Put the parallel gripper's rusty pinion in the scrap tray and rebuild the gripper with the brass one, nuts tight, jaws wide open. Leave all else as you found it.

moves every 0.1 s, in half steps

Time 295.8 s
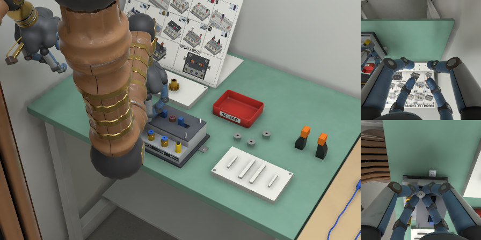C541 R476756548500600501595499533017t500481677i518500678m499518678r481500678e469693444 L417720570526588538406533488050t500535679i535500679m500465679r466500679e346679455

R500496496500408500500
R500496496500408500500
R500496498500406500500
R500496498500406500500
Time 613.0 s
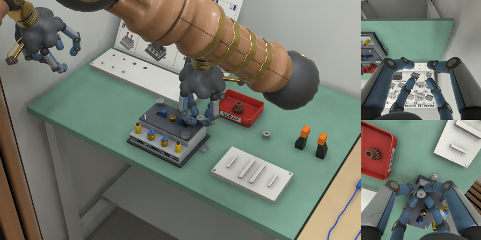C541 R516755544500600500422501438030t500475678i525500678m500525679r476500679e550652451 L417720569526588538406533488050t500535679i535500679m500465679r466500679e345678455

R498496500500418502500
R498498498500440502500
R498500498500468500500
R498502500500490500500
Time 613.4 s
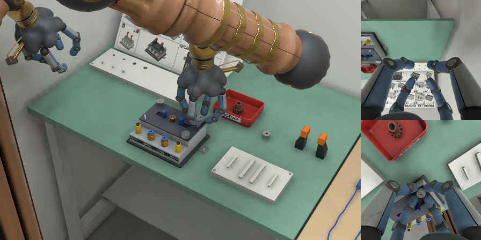C541 R515755544500600500457500410030t500475678i525500678m500525679r476500679e554645456 L417720569526588538406533488050t500535679i535500679m500465679r466500679e345678455

R498502498
R498502498
hold
hold
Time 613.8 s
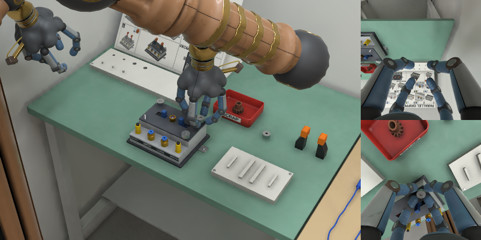C541 R515756544500600500459500409030t500475678i525500678m500525679r476500679e554645456 L417720569526588538406533488050t500535679i535500679m500465679r466500679e345678455

hold
Rt500504500i496500500m500495499r504500500
Rm500495499
Rt500504500m500495500r505500500
Rt500504500i496500500m500496500r504500500
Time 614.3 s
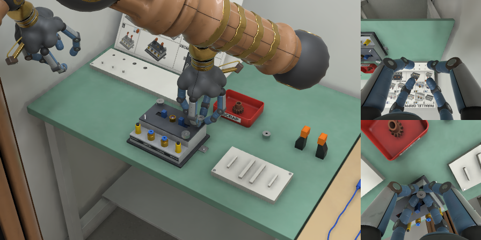C541 R515756544500600500459500409021t500480679i522500679m500521679r480500679e554645456 L417720569526588538406533488050t500535679i535500679m500465679r466500679e345678455

Rt500502499i497500498m500497498r503500498
Rt500505497i491500495m500491495r509500495
Rt500509494i485500491m500485491r515500491
Rr515500491
Ri485500492m500485491
hold
Rt500509495
Ri484500492r515501492
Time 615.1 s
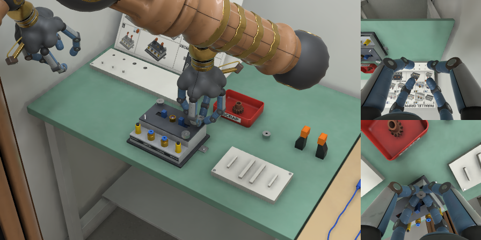C541 R515756544500600500459500409018t500482677i520500677m500519677r482500677e554645456 L417720569526588538406533488050t500535679i535500679m500465679r466500679e345678455

R500496500500510500500i484500491m500485491r515501491
R500496500500530500500m500484491
R500496500500554500500
R500496498500580500500
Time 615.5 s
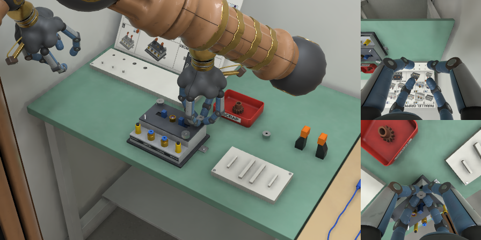C541 R515756544499600500439499421018t500482677i519499678m501519678r482501677e552649454 L417720569526588538406533488050t500535679i535500679m500465679r466500679e345678455

R498498498500598500500
R498498498500602498500
R498498498500602498500
R498498500500602498500i484501491m498484491r515499492e460548478
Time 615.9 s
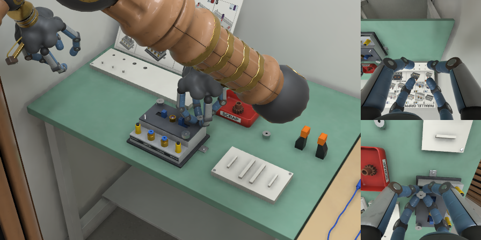C541 R515756544499600500401500485018t500482677i519499677m501519677r482501677e544660447 L417720569526588538406533488050t500535679i535500679m500465679r466500679e345678455

R498496500500602498500e457546482
R498496500500602500500e450548481
R498496500500602500500e445548483
R498496500500602498500e443544487
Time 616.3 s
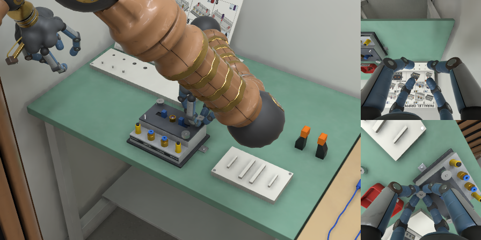C541 R515756544499600500420499559018t500482677i519500678m501519677r482500677e533671442 L417720569526588538406533488050t500535679i535500679m500465679r466500679e345678455

R498496502500602498500e441542490
R498498502500602498500e438540494
R498498500500602498500m497485492r515501492e438536496
R498496500500602498500e438532500
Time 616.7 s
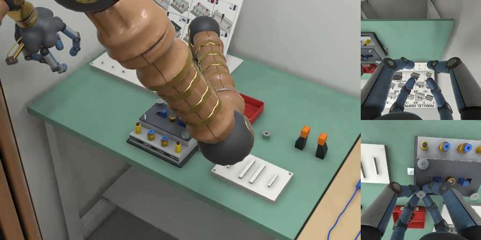C541 R515756544500600500485500599017t500481677i519499678m501518677r482499677e519680440 L417720569526588538406533488050t500535679i535500679m500465679r466500679e345678455

R498496502500602498500e440530502
R498498502500602498500e445526505
R498498500500602498500e449520505
R498498500500602498500e453516506
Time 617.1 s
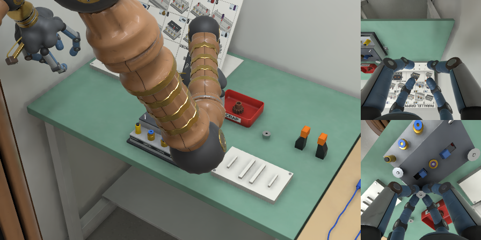C541 R515756544500600499560501580017t500481678i519499677m500518677r482499678e507686441 L417720569526588538406533488050t500535679i535500679m500465679r466500679e346678455

R498498502502602498500e459512506
R498498502502602498500e463510505
R498498500500602498500e469510507
R498498500500602498500e473508508
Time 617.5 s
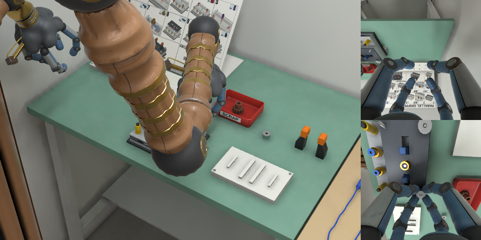C541 R515756544500600499597500524017t500481677i519500677m500518677r481499678e498688442 L417720569526588538406533488050t500535679i535500679m500465679r466500679e346678455

R498498500500600498500t500510494m498486492r516503491e476506504
R498498500502598500500e478504504
R498498500502598500500e482504504
R500498500500598498500
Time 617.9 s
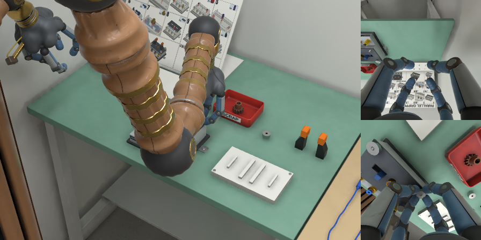C541 R515756544499600499586500449017t500482677i519500677m500519678r481500678e493690443 L417720570526588538406533488050t500535679i535500679m500465679r466500679e346678455

R500498500500596498500
R500498500500596498500
R500498500502592500500
R498498498502576500500
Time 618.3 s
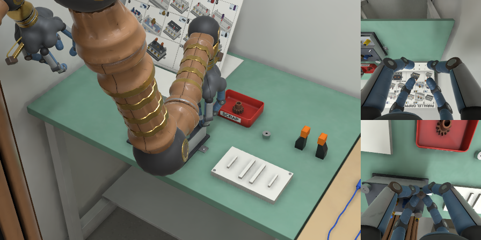C541 R515756544499600500521500402017t500482677i519500677m500519678r481500678e490690444 L417720570526588538406533488050t500535679i535500679m500465679r466500679e346678455

R498498498500554498500
R498498500500528498500
R498498500500508500500
hold
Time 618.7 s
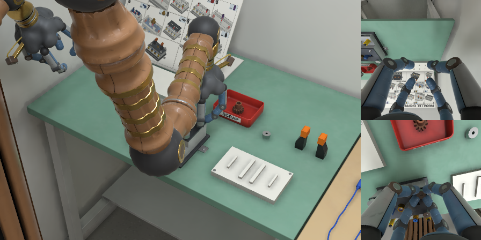C541 R515756544500600500495500400017t500482677i519500677m500519678r482500678e488691444 L417720570526588538406533488050t500535679i535500679m500465679r466500679e346678455

hold
Rt500506497i489499494m499489494r511501494
Rt500502499i497500498m500497498r503500498
Rt500499500i501500500m500501500r499500500
Rt500499500i501500500m500501500r499500500
R500498498t500498500i501500500m499501500r498500500
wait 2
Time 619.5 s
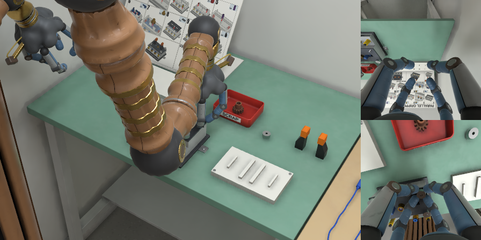C541 R515756544499600500496500400023t500479677i522500678m500522678r479500678e489690444 L417720570526588538406533488050t500535679i535500679m500465679r466500679e346678455

R498498498
hold
R498496498
R500494498
R500494498
R500494498500496500500
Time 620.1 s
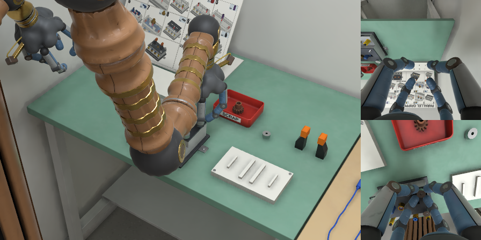C541 R515755544499600500496500400023t500479677i522500678m500522678r479500678e488691444 L417720570526588538406533488050t500535679i535500679m500465679r466500679e345678455

R500496498500476500500
R498498498500452500500m500501500r499500500e512498497
R498498498500428500500t500499500r498500500e516498495
R500498498502412500500i501500500e516498497
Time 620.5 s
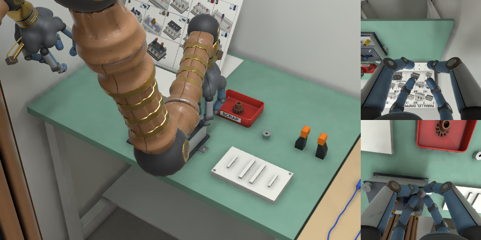C541 R515755544500600500538500408024t500479677i522500678m500523678r478500678e490690444 L417720570526588538406533488050t500535679i535500679m500465679r466500679e345678455

R500500498500404500500t500498500m500501500
R500500498500404500500t500498502i502500501m500502501r499500501
R498498500500404500500t500498502r499500501
R500498500500402500500t500498501i502500501e524494498
